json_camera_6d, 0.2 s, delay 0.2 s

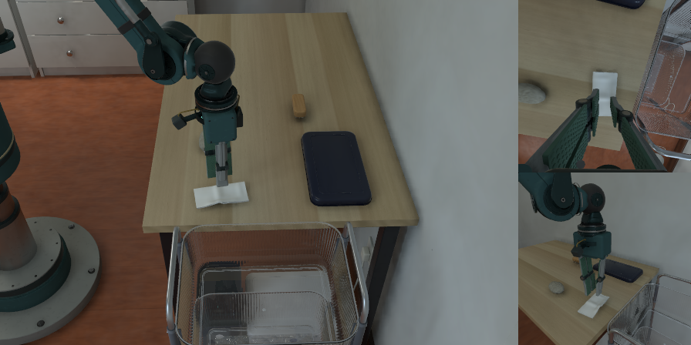R -92 2 1257, -1 73 68, 23 67 -71, 25. Camera 940, 1 -73 -68
{"arm": {"position": [-0.092, 0.002, 1.257], "rotation": [0.974, -0.150, 0.171, 0.227, 0.665, -0.711], "gripper": 0.025}}

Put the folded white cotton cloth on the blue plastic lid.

{"arm": {"position": [-0.094, 0.032, 1.287], "rotation": [0.978, -0.138, 0.159, 0.210, 0.668, -0.714], "gripper": 0.025}}
